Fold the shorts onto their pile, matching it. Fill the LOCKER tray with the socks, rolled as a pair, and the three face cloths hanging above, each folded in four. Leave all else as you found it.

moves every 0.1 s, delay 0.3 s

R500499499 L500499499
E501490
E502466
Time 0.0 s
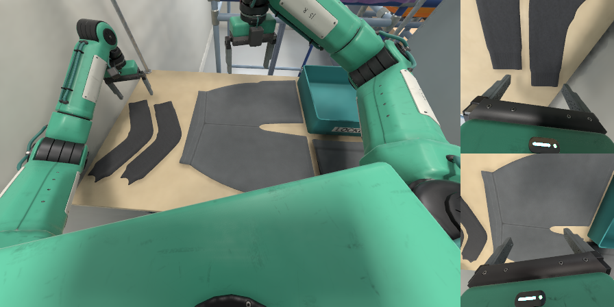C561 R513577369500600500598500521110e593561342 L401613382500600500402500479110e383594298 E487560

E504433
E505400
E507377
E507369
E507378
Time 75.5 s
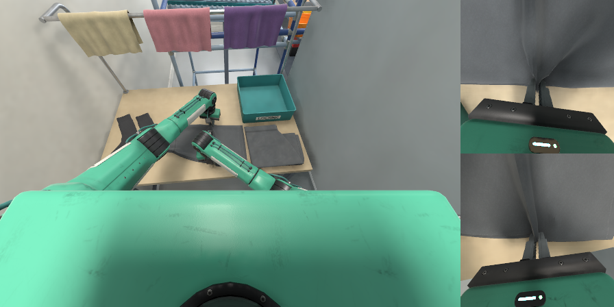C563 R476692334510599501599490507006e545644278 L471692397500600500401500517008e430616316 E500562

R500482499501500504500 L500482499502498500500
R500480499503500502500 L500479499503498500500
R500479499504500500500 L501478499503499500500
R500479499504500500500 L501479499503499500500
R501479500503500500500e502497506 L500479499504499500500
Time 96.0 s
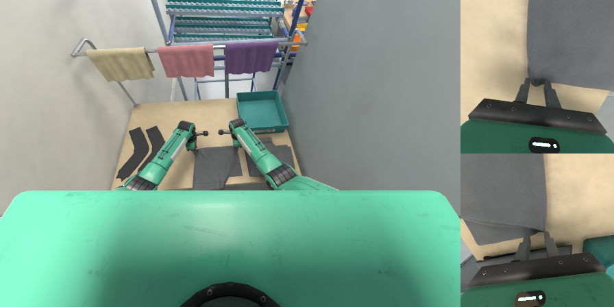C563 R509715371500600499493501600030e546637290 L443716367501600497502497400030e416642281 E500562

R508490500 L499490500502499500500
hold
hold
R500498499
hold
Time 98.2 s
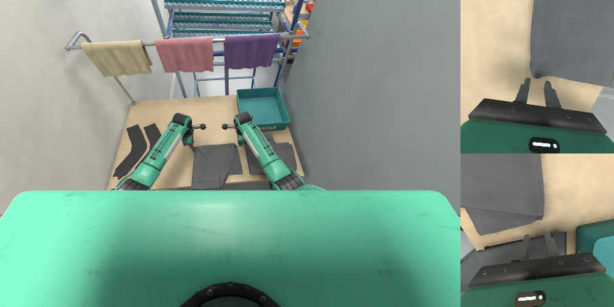C563 R514699371500600505493495600030e553641283 L442699367501600501505501400030e410640279 E500562

Re500518505 Le498517505
Re500518505 Le499517506
Re500517505 Le499516506
Re499514505 Le499514506
R500500499e499512505 L500500499e500511505
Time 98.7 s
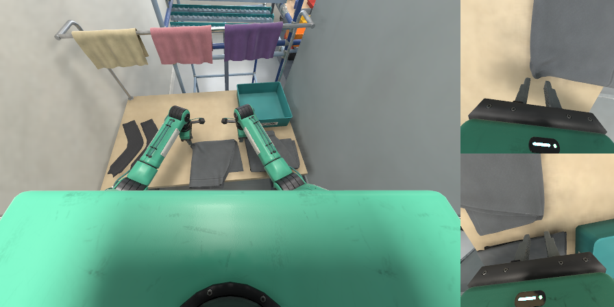C563 R514688371500600505493495600030e554641284 L442688367501600501505501400030e408639280 E500562

Re499509504 L501500499e501509505
Le501506504
R501500499
hold
hold
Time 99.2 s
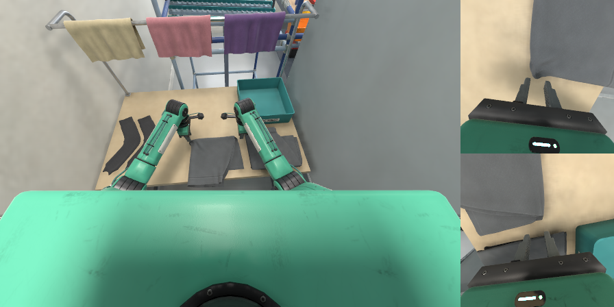C563 R514680371500600505493495600030e554641285 L442680368501600501505501400030e407639282 E500562

hold
R497497488505497501540 L495500495500501500526
R493495477510494502540 L489499492
R491495471512493502540 L487498490
R491496471512493502537 L488498490501500501500
R492497472511493503500 L488499491501501501500
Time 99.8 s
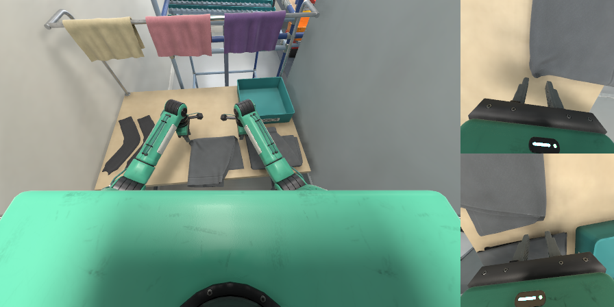C563 R513679368498600510490490599044e555643283 L441680366501600500504500400047e406639281 E500562

R491497473511493503500 L488498492501501500500
R491496473511493502500 L487498492
R491495473511493502500e512510470 L488499491501500500500
R491494472511493503500 L488499491
R490495471511493503500 L487498491501501500500
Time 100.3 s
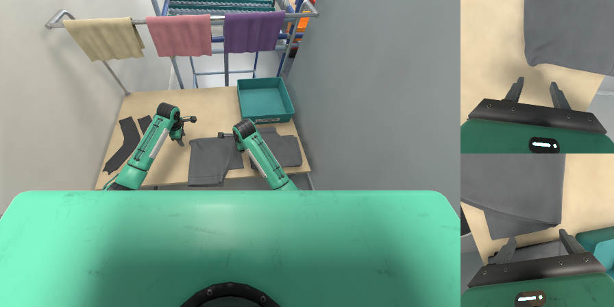C563 R508677355492595529479470593092e562651265 L434679363500600502503502400056e400640276 E500562

R488499469511493504500 L487498491
R486503468511493505500 L488498491501501501500
R484504467511492506500 L488498491
R484504466511492506500 L488498491501500500500
R484504466511492507500e516497463 L488498492501500500500
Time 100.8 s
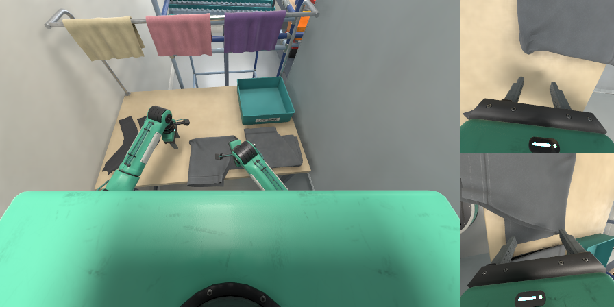C563 R501675338482586548469449580092e570654247 L426678358500600503502503400056e395640271 E500562

R484503466511492507500 L488499492501501500500
R484504465511492506500 L488499491
R484503465511492506500 L487498491
R484503465511492506500 L487499491501501501500
R484504467511493507500 L488498492e488495491
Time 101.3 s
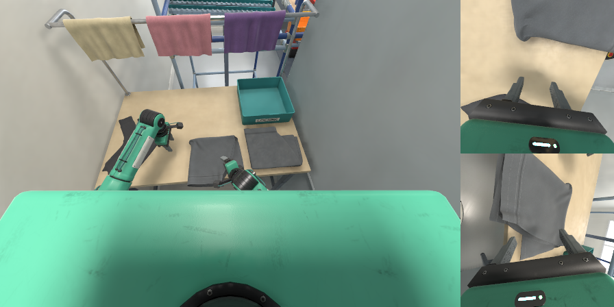C563 R492677321464571560465430562092e579653228 L419678354500600505501505400056e389639265 E500562

R487512474511494507500 L488498491
R488519482511495508500 L487498491501500500500
R489522486510495509500 L487499492
R490522486510495509500 L488499491501501500500
R490522485510495508500 L488498491
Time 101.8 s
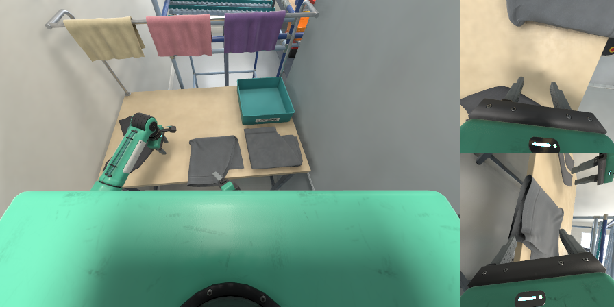C563 R484682305449553568467415542092e585649211 L412678350499600507500507400056e384637260 E500562

R491520485509496508500 L489498492
R495512490506497505500 L494499495
R499504496 L498499498
hold
hold
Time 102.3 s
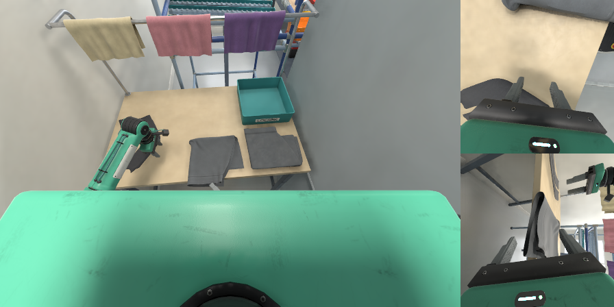C563 R478693298437533570478406525092e575646197 L406677346500600508499508400056e379636254 E500562

hold
hold
R499505503
R498511507
R498513509
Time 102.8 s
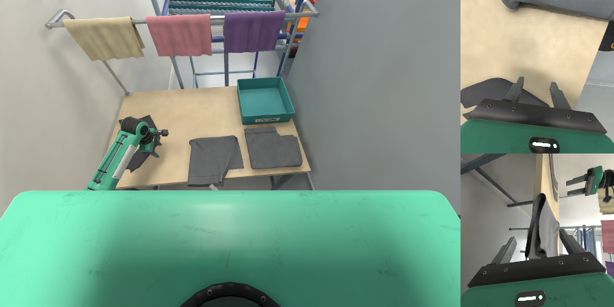C563 R478694298436531570478405522092e574646196 L405677346500600508499508400056e378636254 E500562

R497511508
R495506509
R494501511
R492498512
R491498512
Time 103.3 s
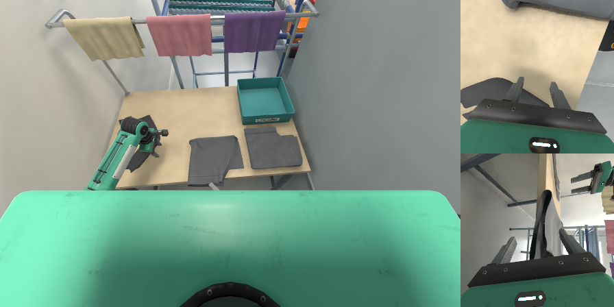C563 R476699302436531570478405522092e570647199 L405678346499600508499508400056e379636254 E500562

R491498513
R493499511
R496499506
hold
hold
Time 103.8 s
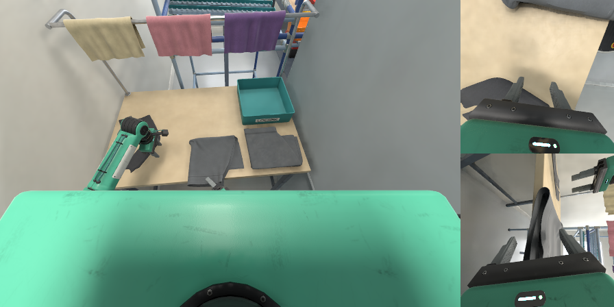C563 R471699309436531570478405522092e567650206 L406678346500600508499508400056e379636254 E500562

hold
R500495501500500500460
R499491503500500500460
R500493502500500501460
R501497500500500501476
hold
